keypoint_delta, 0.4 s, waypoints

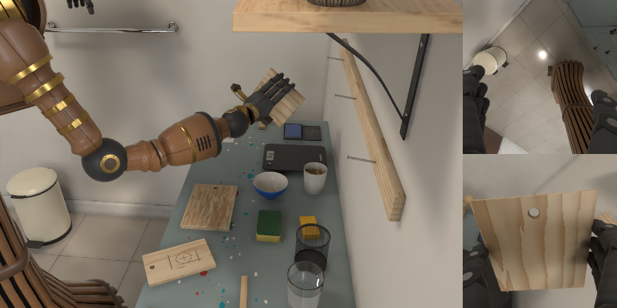R 113 507 1129, 51 7 86, 50 -83 -23, 125, tips 0 -75 145, 23 68 147, 0 68 147, -23 68 147. L -531 291 1467, 0 100 0, 61 0 -80, 126, tips 0 76 145, 23 -74 147, 0 -74 147, -23 -74 147. Camera 777, -2 53 85, 100 3 0

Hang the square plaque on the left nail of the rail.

R499484529583428491549501393t500525507i500487503m500487503r500487503 L500500500
